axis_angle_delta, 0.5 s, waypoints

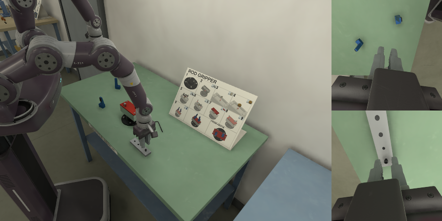R 486 -121 861, -1 0 -100, 86 51 -1, 21. L 310 340 1080, 0 -1 -100, -93 -36 1, 13. Base. Camera 401 -806 1602, 20 76 -62, 97 -23 3

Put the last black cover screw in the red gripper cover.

right position: -0.2 -0.4 -2.7; rotation: -0.58 -0.82 0.00 0.5
base: 0.0 0.0 0.0
